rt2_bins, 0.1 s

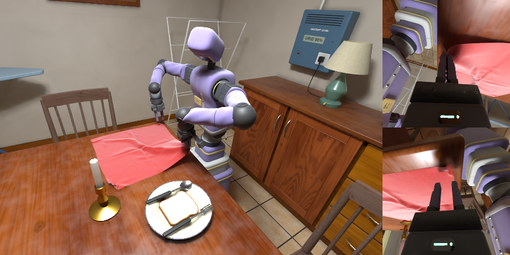R 246 -191 49, -8 17 -98, -100 0 8, 21. L 253 151 87, -25 -17 -95, 97 -1 -25, 2. Camera 623 753 596, -46 -73 -51, -86 50 6

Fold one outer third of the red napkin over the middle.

0 128 129 122 128 123 128 170 128 128 128 128 128 128 255
